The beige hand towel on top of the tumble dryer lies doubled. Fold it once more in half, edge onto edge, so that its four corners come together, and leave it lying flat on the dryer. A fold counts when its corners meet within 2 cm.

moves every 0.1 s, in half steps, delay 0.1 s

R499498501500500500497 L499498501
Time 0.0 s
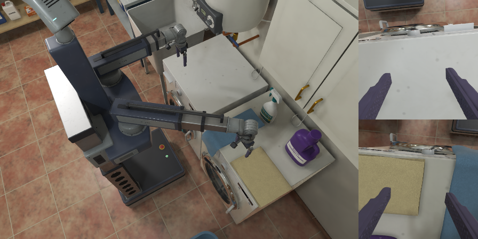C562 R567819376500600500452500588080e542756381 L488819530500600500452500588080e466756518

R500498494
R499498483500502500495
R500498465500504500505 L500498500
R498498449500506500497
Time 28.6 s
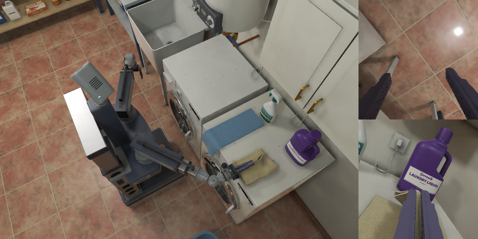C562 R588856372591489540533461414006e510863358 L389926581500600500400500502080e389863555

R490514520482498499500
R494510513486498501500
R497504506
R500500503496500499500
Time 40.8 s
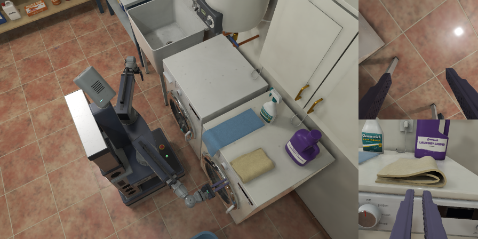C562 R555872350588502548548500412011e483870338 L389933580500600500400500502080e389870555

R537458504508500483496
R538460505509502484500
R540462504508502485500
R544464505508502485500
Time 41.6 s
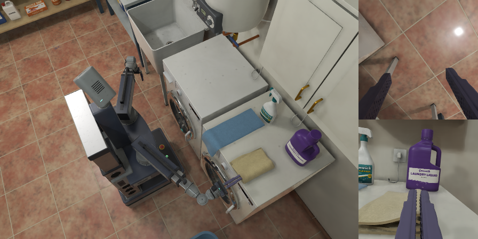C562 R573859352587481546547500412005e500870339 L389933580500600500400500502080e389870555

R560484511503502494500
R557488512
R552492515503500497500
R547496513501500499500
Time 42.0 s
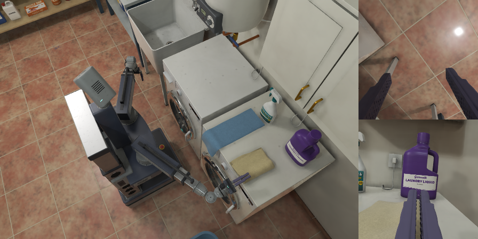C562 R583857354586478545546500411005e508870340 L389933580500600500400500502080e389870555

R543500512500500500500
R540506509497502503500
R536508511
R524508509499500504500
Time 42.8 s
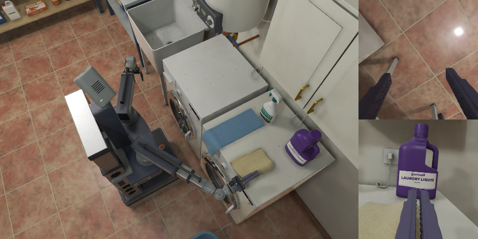C562 R594858357587480545546500411005e519870343 L389933580500600500400500502080e389870555

hold
R501502501
R501506501497500503500
R499508501
R499508501499500504500
R500508503499500504500
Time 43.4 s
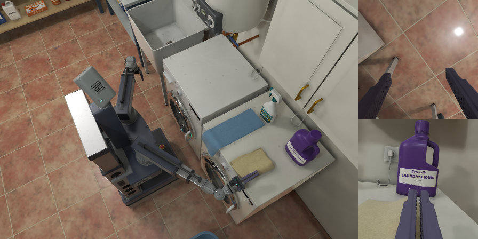C562 R594860358588483545546500411005e518870343 L389933580500600500400500502080e389870555

R500508503499500504500
R500508503497500503500
R499508504497500503500
R500508506497500503500
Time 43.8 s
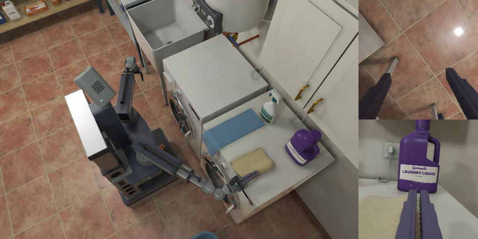C562 R594862358588486545546500411005e518870343 L389933580500600500400500502080e389870555

R499506507
R498506509500500503500
R496506507499500504500
R497506506
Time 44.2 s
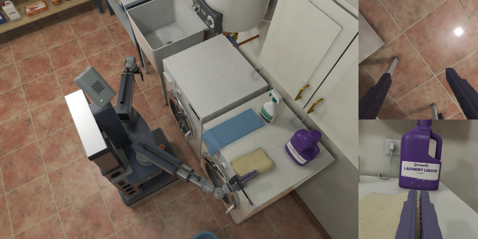C562 R594863360588488545546500411005e518870344 L389933580500600500400500502080e389870555

R497506506497500503500
R498508509
R498508509499500504500
R497508506499500504500
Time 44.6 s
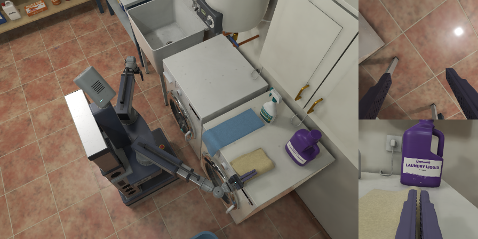C562 R593864361588490546546500411005e517870345 L389933580500600500400500502080e389870555

R499508504497500503500
R500508506497500503500
R500508506499500504500
R499510504499500504500
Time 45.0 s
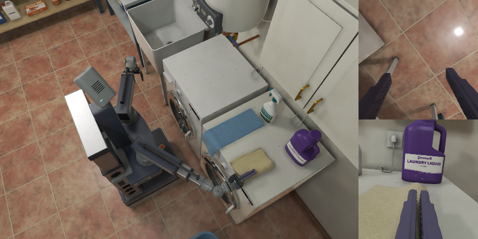C562 R593866362589493546546500411005e516870346 L389933580500600500400500502080e389870555

R499510504499500504500
R499508504497500503500
R500508503497500503500
R500508503497500503500
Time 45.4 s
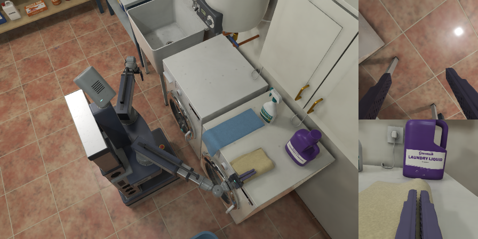C562 R593868363589496546546500411005e516870347 L389933580500600500400500502080e389870555

R500508503499500504500
R499508504499500504500
R497508503499500504500
R499506501
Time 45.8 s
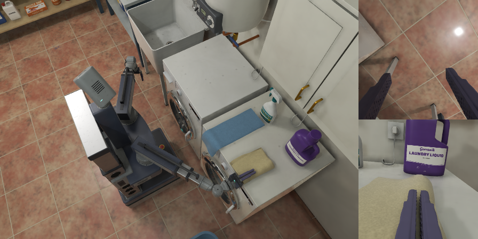C562 R592870363589499546546500411005e515870348 L389933580500600500400500502080e389870555

R500504500499500501500
hold
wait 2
R500496503
R497494506501500499500
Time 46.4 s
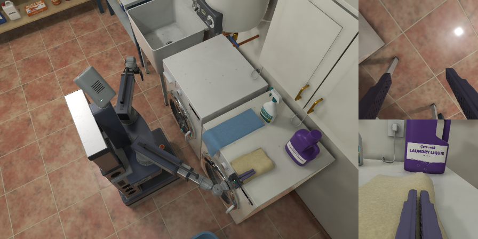C562 R592871363589500546546500411005e515870348 L389933580500600500400500502080e389870555

R497492506
R497492506503500497500
R497490506
R497490506501500496500
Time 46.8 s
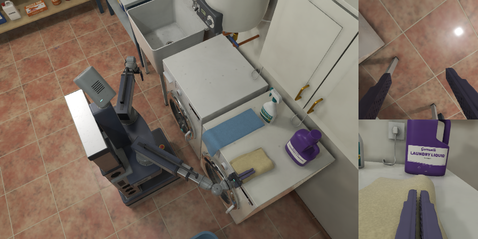C562 R592870364589498545546500411005e515870348 L389933580500600500400500502080e389870555

R497490506501500496500
R496488504501500496500
R496488504501500496500
R497486506503500494500
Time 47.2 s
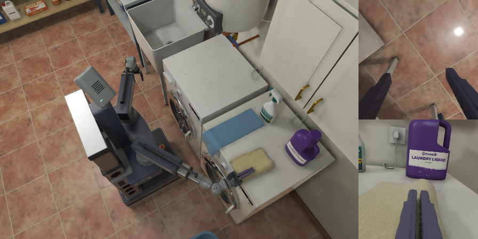C562 R591868365589495545545500411005e514870349 L389933580500600500400500502080e389870555

R497486506503500494500
R496486504503500494500
R497484503503500494500
R497482503504498493500
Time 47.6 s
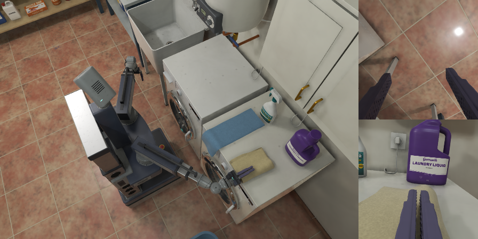C562 R590865366589490545545500411005e513870351 L389933580500600500400500502080e389870555

R497482503504498493500
R497484503504500493500
R497484503503500494500
R496482502504500493500
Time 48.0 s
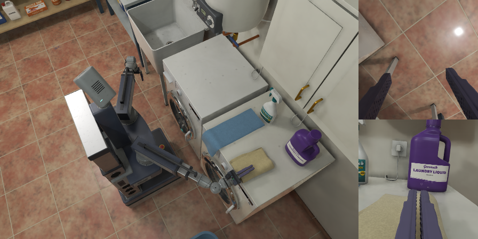C562 R590862367588486546546500411005e513870351 L389933580500600500400500502080e389870555

R497480500504500493500
R497482500504500493500
R499488501
hold
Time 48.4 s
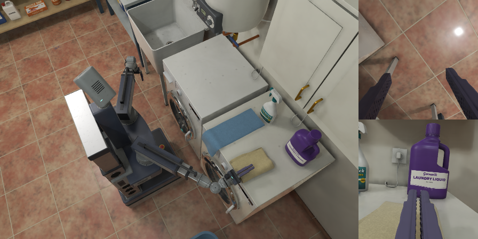C562 R589858367587480545546500411005e513870351 L389933580500600500400500502080e389870555

hold
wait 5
R496496499501500499500
R490494496
R481492491503500497500
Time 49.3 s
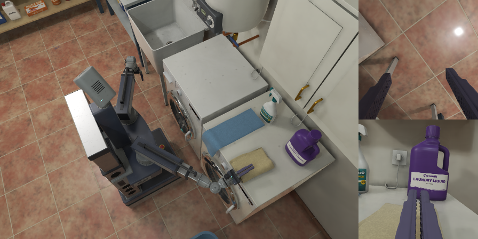C562 R588858367587480545546500411005e513870351 L389933580500600500400500502080e389870555

R473492489
R467492486
R464494486500500497500
R461498481
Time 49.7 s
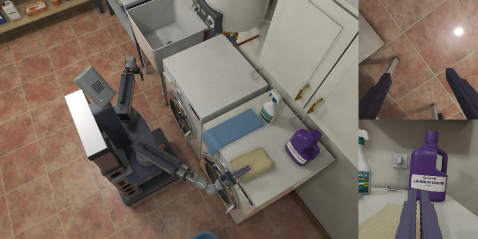C562 R582857364587478545546500411005e508870350 L389933580500600500400500502080e389870555

R457502479499498501500
R451508477499498504500
R448510480497500506500
R451514480497500506500
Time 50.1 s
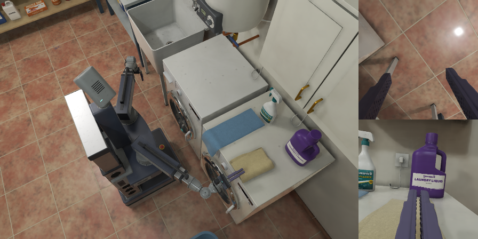C562 R572858359587480546547500412005e498870346 L389933580500600500400500502080e389870555

R455516481496498507500
R459522479495498509500
R460526482493498510500
R462528485494500513500
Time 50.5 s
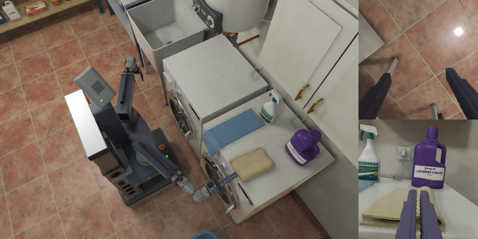C562 R562862355587487547548500412005e490870343 L389933580500600500400500502080e389870555

R465530485494500513500
R468532484494500513500
R470534486492498515500
R473536489492498515500
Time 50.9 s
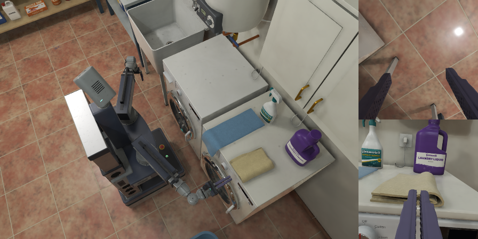C562 R556868352588496547547500412005e485870341 L389933580500600500400500502080e389870555

R474534490492498515500
R481526491495500512500
R488518495496500507500
R496510499
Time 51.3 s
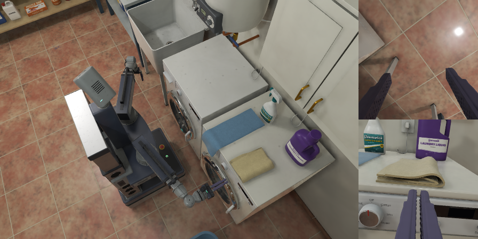C562 R551874350588505548548500412005e481870339 L389933580500600500400500502080e389870555

R500504500499500501500
hold
hold
R504494501501500499500
R510486501503500494500
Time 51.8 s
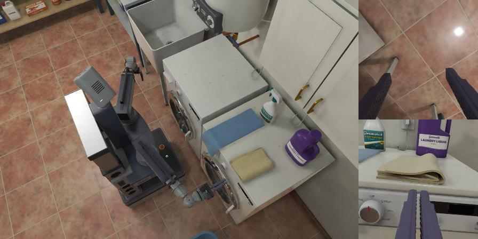C562 R551875350587507548548500412005e480870339 L389933580500600500400500502080e389870555

R520474502504500490500
R528466502506500487500
R536464503508500485500
R540464501508500485500
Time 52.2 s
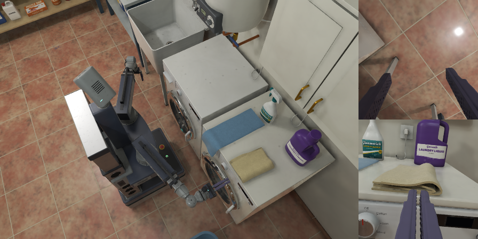C562 R556869350588497548548500412005e485870338 L389933580500600500400500502080e389870555

R541468502508500488500
R543470501508500488500
R547472502505500488500
R548474503504500490500
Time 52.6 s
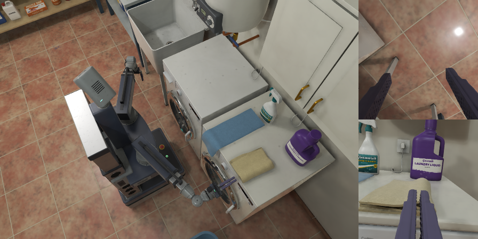C562 R564864350587489548548500412005e491870338 L389933580500600500400500502080e389870555

R551480503504500493500
R554484503504500496500
R558490507503500497500
R560492509
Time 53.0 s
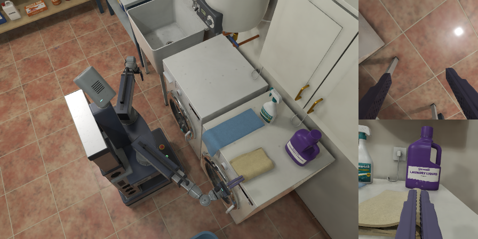C562 R576860351586483548549500413005e503870338 L389933580500600500400500502080e389870555

R559494510500502497500
R554496509
R547500511500500500500
R542504511500500503500
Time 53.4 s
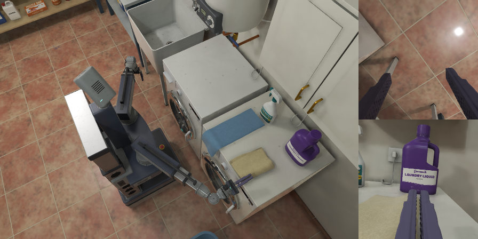C562 R586859353586482547548500412005e511870338 L389933580500600500400500502080e389870555

R539508511499500504500
R534510510496500504500
R527510509
R516508506499500504500
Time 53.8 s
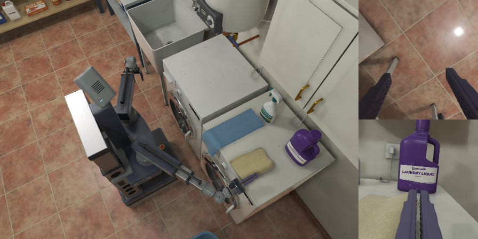C562 R595861355587485548548500412005e520870339 L389933580500600500400500502080e389870555

R507504504
hold
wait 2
R499502501
R500506503497500503500
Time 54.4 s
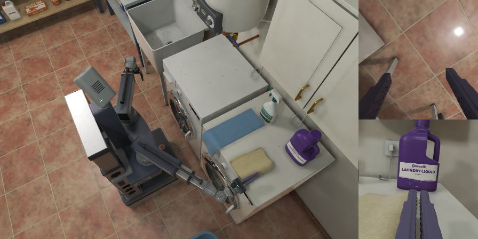C562 R595862356587486548548500412005e520870340 L389933580500600500400500502080e389870555

R500510506497500503500
R500510506497500506500
R499510507
R497510506497500503500
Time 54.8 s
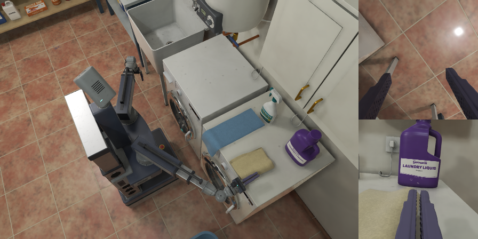C562 R595864357587490548548500412005e520870341 L389933580500600500400500502080e389870555

R497508506497500503500
R499508504497500503500
R500506506499500504500
R499506504
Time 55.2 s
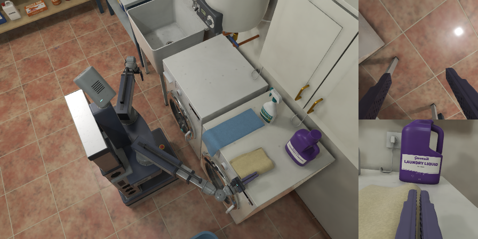C562 R595866358587493548548500412005e519870341 L389933580500600500400500502080e389870555

R499506504
R499506504497500503500
R497506506
R497506506499500501500
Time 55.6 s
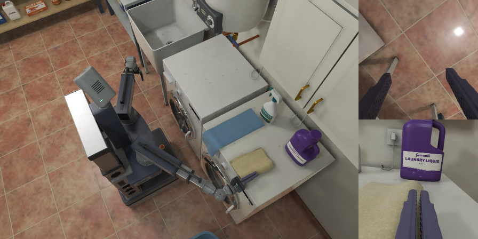C562 R595867359587495548548500412005e519870342 L389933580500600500400500502080e389870555

R499506504499500501500
R499506504499500501500
R499506504500500503500
R499504504500500503500
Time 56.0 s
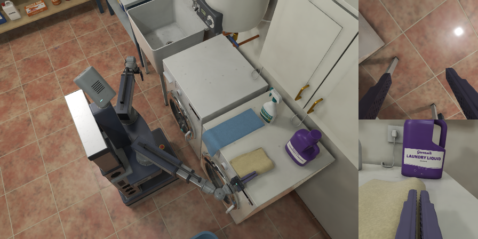C562 R594869360588497548548500412005e518870343 L389933580500600500400500502080e389870555

R500504503499500501500
R500504503499500501500
R500504503499500501500
R499504501499500501500
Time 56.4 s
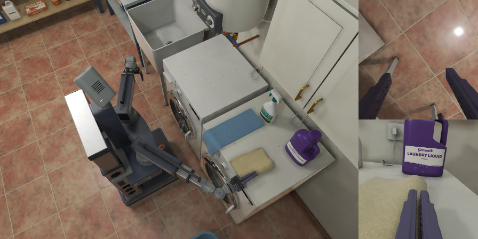C562 R594870360588498548548500412005e518870343 L389933580500600500400500502080e389870555

R499504501499500501500
R499504501499500501500
R500504503499500501500
R499504501500500503500
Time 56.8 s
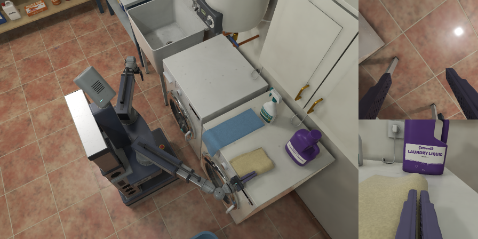C562 R594871360588500548548500412005e518870344 L389933580500600500400500502080e389870555

R499504501500500503500
R499506501499500501500
R501506501497500503500
R500506500
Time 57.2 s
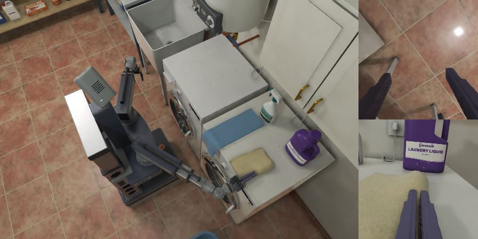C562 R594871361588501548548500412004e518870344 L389933580500600500400500502080e389870555

R500506500
R500504500499500501500
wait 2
R500498500
R500494500500500497500
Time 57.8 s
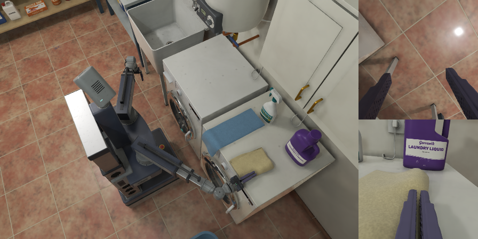C562 R594872361588503548548500412005e518870344 L389933580500600500400500502080e389870555

R499488501503500494500
R499482501504500493500
R499476501504500490500
R499472499505500488500
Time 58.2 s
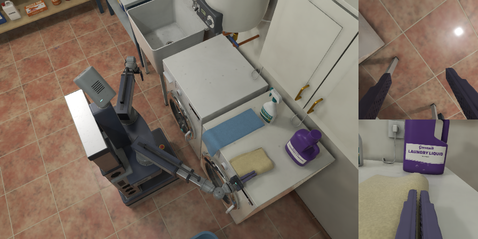C562 R593870361588499548548500412005e518870344 L389933580500600500400500502080e389870555

R497472500507500490500
R497472500507500490500
R496474502505500488500
R496474499504500490500
